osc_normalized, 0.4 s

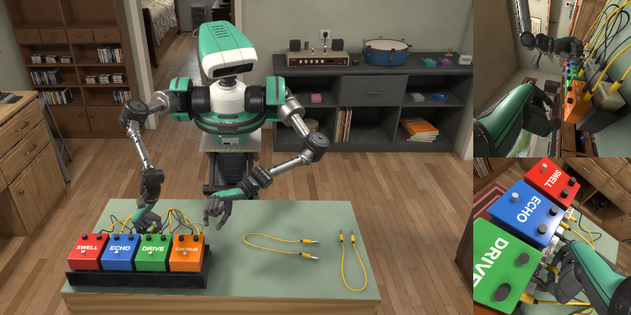R 629 -221 76, 9 41 -91, -3 -91 -41, 2, tips 17 33 107, 19 56 107, 6 45 62, -10 43 56, -22 42 51. L 675 -7 168, 72 -27 -64, -4 91 -42, 12, tips 16 -28 125, 15 -67 126, 6 -43 74, -10 -40 66, -21 -39 59. Base. Camera 1598 144 992, -85 -6 -53, -6 100 -3

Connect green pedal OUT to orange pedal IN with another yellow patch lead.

[0.025, -0.003, -0.001, 0.000, 0.000, 0.000, 1.00, 0.005, 0.023, -0.016, 0.003, -0.018, -0.017, 0.000, 0.000, 0.000, 0.000, 0.000, 0.000, 0.000, 0.000, 0.000, 0.000, 0.000, 0.000, 0.000, 0.000, 0.000, 0.75, 0.000, 0.000, 0.000, 0.000, 0.000, 0.000, 0.000, 0.000, 0.000, 0.000, 0.000, 0.000, 0.000, 0.000, 0.000, 0.000, 0.000, 0.000]
